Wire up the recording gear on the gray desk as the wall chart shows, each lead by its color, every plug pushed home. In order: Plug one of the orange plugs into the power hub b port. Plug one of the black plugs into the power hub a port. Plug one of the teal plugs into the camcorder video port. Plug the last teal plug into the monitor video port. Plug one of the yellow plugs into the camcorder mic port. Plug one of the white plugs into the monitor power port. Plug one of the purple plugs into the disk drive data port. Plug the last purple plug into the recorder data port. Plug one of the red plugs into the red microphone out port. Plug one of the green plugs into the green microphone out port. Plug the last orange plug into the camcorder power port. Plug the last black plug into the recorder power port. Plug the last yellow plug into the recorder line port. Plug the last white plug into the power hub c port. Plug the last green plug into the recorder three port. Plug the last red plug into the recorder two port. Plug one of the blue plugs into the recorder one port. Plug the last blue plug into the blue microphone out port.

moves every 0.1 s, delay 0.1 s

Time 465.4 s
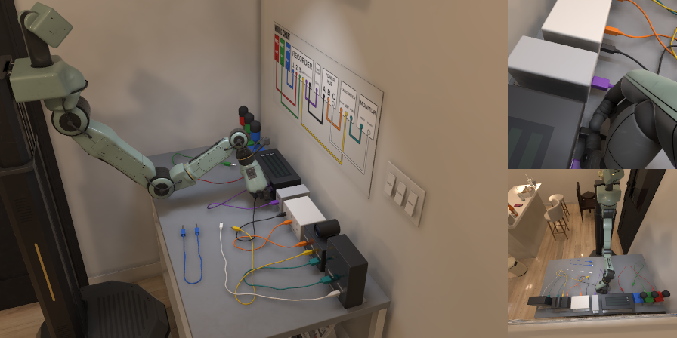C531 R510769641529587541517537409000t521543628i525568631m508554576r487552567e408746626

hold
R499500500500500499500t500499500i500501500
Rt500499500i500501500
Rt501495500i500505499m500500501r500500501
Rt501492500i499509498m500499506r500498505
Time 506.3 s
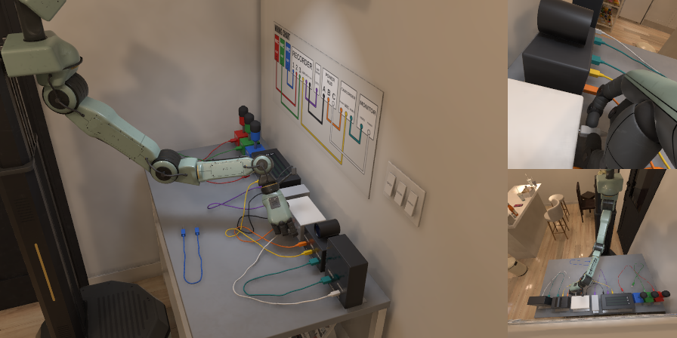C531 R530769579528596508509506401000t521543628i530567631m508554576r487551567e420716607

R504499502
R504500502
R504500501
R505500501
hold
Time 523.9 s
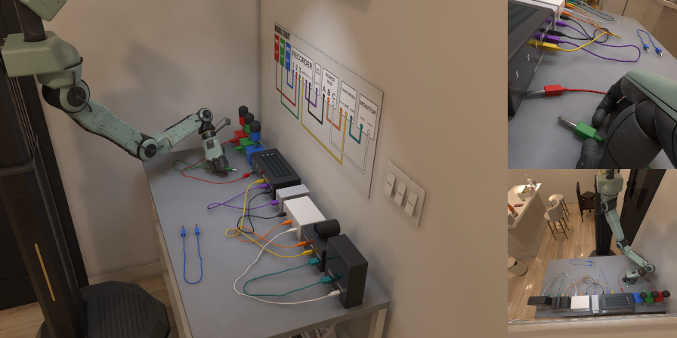C531 R467776695537593497501497400012t522534629i523579631m508552589r487548579e387726661

R500500500500497500500
R501499500500495499500
R502499500499493498500
R501499500499492498500
R501499500499491498500
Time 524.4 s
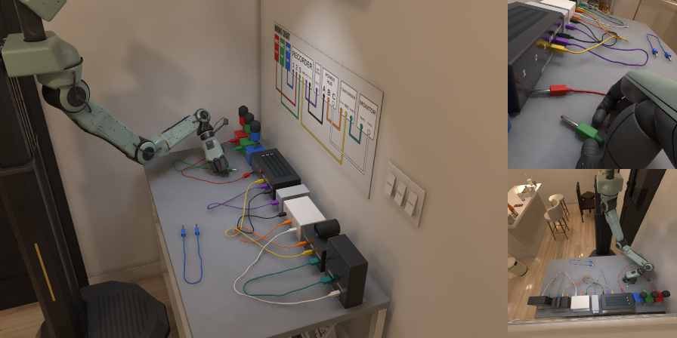C531 R468775695539592500510496401012t522534629i523579631m508552589r487548579e385728659

R502499500499490498500
R502499499499490498500
R501498499499491498500
R501499500499491498500
R502499500499492498500
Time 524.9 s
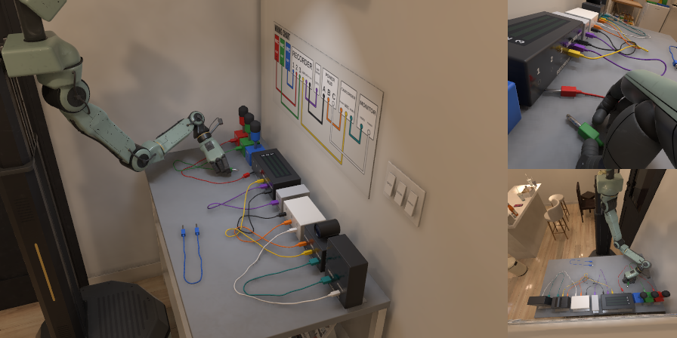C531 R468774695541591505528493404012t522534629i523579631m508552589r487548579e380733653

R501500500499493498500
R501499500499495499500
R500500499500497500500
hold
hold
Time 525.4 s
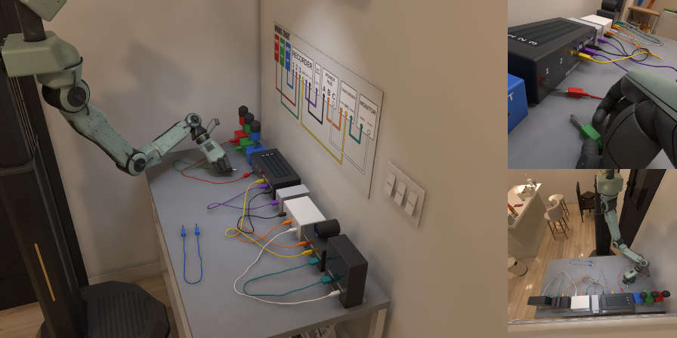C531 R469774695542590509537492408012t522534629i523579631m508552589r487548579e377736650

hold
hold
R500500500500502500500
R500500500499505499500
R500500501499508499500
R500501501500511500500
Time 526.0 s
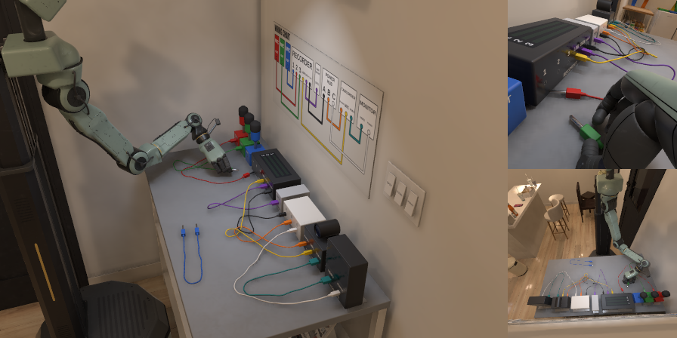C531 R469774695543590506532491406012t522534629i523579631m508552589r487548579e377735651

R500501501500513500500
R500501500500514500500
R500501501500515501500
R500501501500514501500
R501502500500509500500
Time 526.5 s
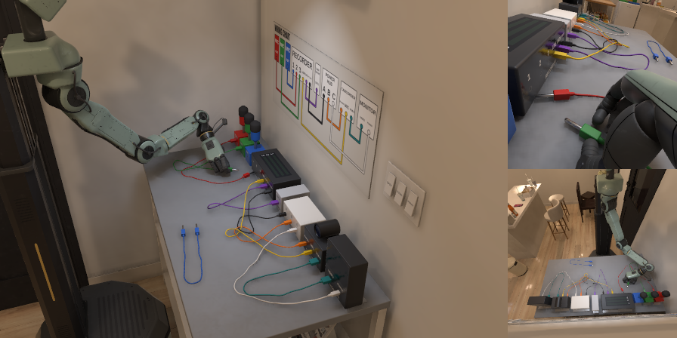C531 R469775695543590496509491401012t522534629i523579631m508552589r487548579e384727660

R500503499500504500500
R500502500
R500501500
hold
R500501500
hold
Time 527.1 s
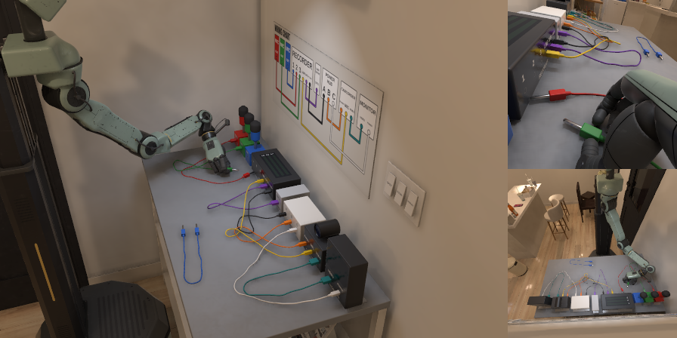C531 R469776695543590492501491400012t522534628i523579631m508552589r487548579e387724663

hold
Rt500502501i500497500
Rt500504501i501495500
Rt500504500i501495500
Ri501495500
Rt499502500i500495500
Ri500495500
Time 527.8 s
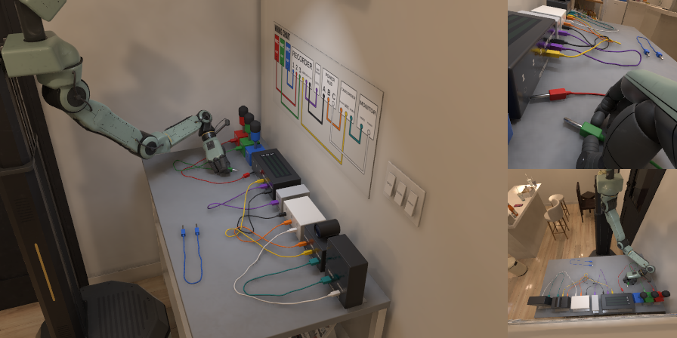C531 R469776695543590492501491400005t523539628i524572631m508552589r487548579e387724663

Rt499498500i500499499
R500501500t500504497i501494496m500500498r500501498
Rt501511494i502488493m500500496r500500496
Rt501512495
Rt501508497i502492497m500500496r500500497
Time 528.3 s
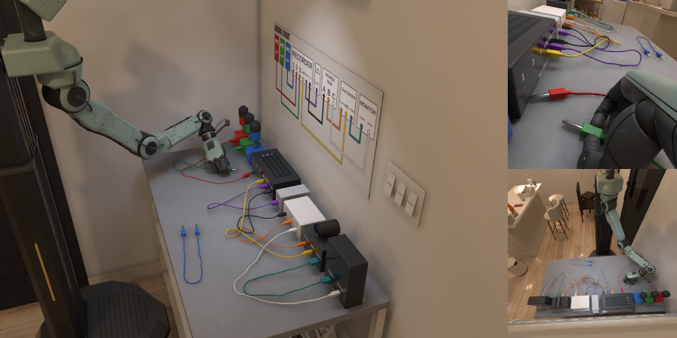C531 R469776695543590492501491400002t523539627i524569630m508552587r487549577e387724663

Rt501506498i501494498m500500496r500500497
R500501500m500500496r500500497
Rm500500496r500501497
Rt501507497i501493496m500500496r500501497
Rt501509496i502491495m500500496r500501497
